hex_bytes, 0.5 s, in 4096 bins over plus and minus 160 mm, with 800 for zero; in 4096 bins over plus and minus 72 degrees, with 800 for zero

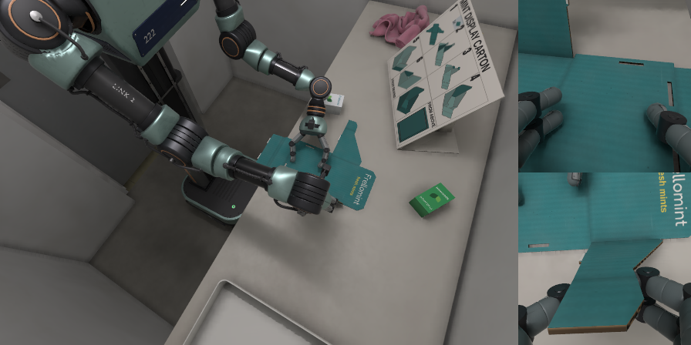R 90 707 266, 17 93 31, 87 0 -49, 4, tips 0 -11 128, 12 10 130, -12 9 130. L 84 775 424, -21 55 -81, -94 10 32, 76, tips 0 47 146, 12 -46 147, -12 -46 147. Base. Camera 796, -9 89 45, 100 10 0

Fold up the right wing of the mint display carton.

A067F389980295A802EA080080080080081D80D800800800800800800800800800673800800800800800800800800800800800800
